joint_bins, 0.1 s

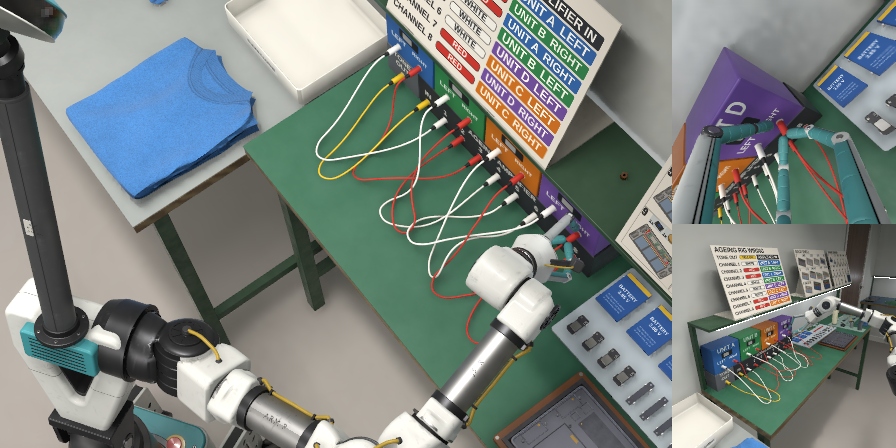R joints 82 114 -50 85 -79 58 -3, 529 -756 127, 67 -28 -69, -64 25 -72, 16, tips 0 -25 199, 5 8 198, -8 4 197. Torso joints 119. Base. Camera -341 -786 1829, 41 22 -89, 33 -94 -9

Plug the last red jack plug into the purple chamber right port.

128 127 128 127 128 128 128 23 128 128 128 128 127 128 128 128 128 128 128 128 128
